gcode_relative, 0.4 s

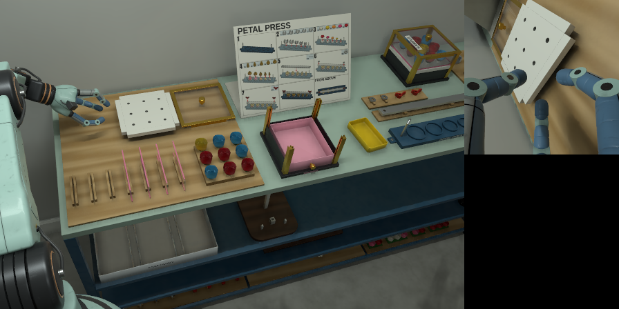R 620 -178 92, -2 -83 -56, 1 56 -83, 40, tips 0 -28 146, 24 14 147, -25 14 147. Base. Camera -406 -185 1030, 60 -26 -75, -32 -95 7

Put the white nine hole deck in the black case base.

G91 G1 X13.2 Y9.1 Z-39.1 A-9.5 B0.2 C0.2 S40.4
